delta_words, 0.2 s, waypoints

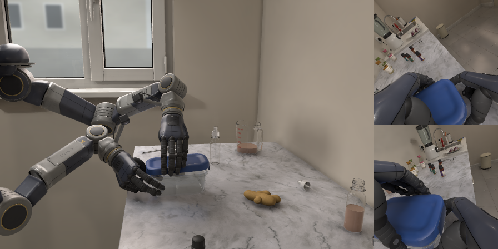R -78 340 790, 84 54 6, 9 -2 -100, 69, tips 15 2 125, 24 88 125, 6 85 125, -10 42 57, -22 42 51. L -58 288 795, -8 99 -8, -12 7 99, 94, tips 16 5 124, 21 -105 124, 4 -102 126, -13 -103 122, -28 -101 104. Camera 367, 0 22 98, 100 0 0

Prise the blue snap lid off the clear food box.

R near 1 tipaway 0 close 14t502533497i498481498m500485497r500501499l500500500 L right 9 up 19 away 1 tipleft 1 close 14t497466501i499516504m501514501r500508501l500502501
